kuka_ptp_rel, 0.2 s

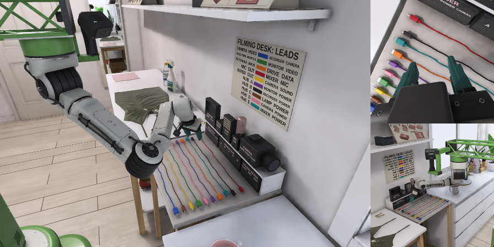R joints 55 59 -100 119 46 -73 27, 845 82 897, 35 28 -89, 63 -78 0, 56. Torso joints 459. Base. Camera 473 -799 1492, 30 82 -48, 94 -35 -1

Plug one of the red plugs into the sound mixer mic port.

PTP_REL {A1 -2.92, A2 2.21, A3 0.45, A4 -3.38, A5 4.41, A6 3.01, A7 -6.10}
GRIP(47.8)
SET_torso({t1 0.9})
